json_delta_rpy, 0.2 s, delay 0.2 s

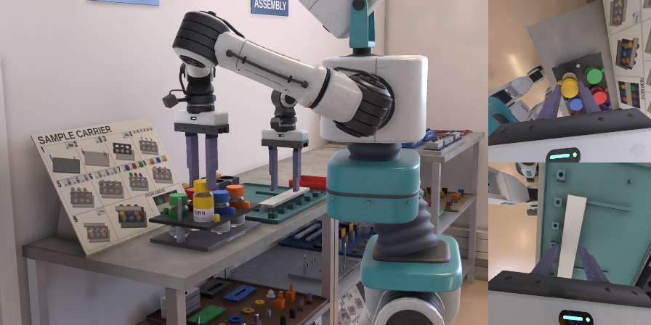R 320 -371 55, 0 -1 -100, 97 -25 0, 58. L 424 51 147, 0 0 -100, 91 -41 0, 42. Base. Camera -61 1422 446, 27 -95 -17, -96 -27 -2

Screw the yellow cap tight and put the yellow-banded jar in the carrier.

{"right": {"position": {"x": 0.0, "y": 0.1, "z": -8.5}}, "left": {"position": {"x": 0.0, "y": 0.0, "z": -13.0}, "grip": 0.25}}
